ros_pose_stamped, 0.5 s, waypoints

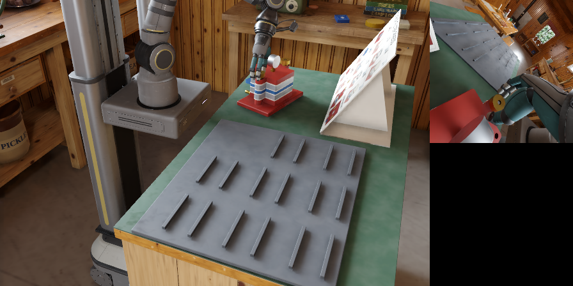R 394 50 122, 0 0 -100, -7 -100 0, 44, tips 13 11 105, 18 68 106, 3 68 105. Base. Camera 728 -1112 657, -32 77 -55, 92 38 -1
pose: {position: {x: 0.3942, y: 0.0496, z: 0.1225}, orientation: {x: -0.999, y: 0.033, z: 0.002, w: 0.001}}
gripper: {position: 0.0438}
thumb: {thumb_x: 0.0128, thumb_y: 0.0112, thumb_z: 0.1046}
index: {index_x: 0.0180, index_y: 0.0676, index_z: 0.1056}
middle: {middle_x: 0.0035, middle_y: 0.0676, middle_z: 0.1049}
base: {forward: 0.0000, left: 0.0000, turn_left: 0.000}

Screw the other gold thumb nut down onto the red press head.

pose: {position: {x: 0.3939, y: 0.0513, z: 0.1220}, orientation: {x: -0.922, y: -0.387, z: -0.001, w: -0.001}}
gripper: {position: 0.0439}
thumb: {thumb_x: 0.0127, thumb_y: 0.0114, thumb_z: 0.1046}
index: {index_x: 0.0180, index_y: 0.0681, index_z: 0.1055}
middle: {middle_x: 0.0035, middle_y: 0.0680, middle_z: 0.1048}
base: {forward: 0.0000, left: 0.0001, turn_left: 0.000}
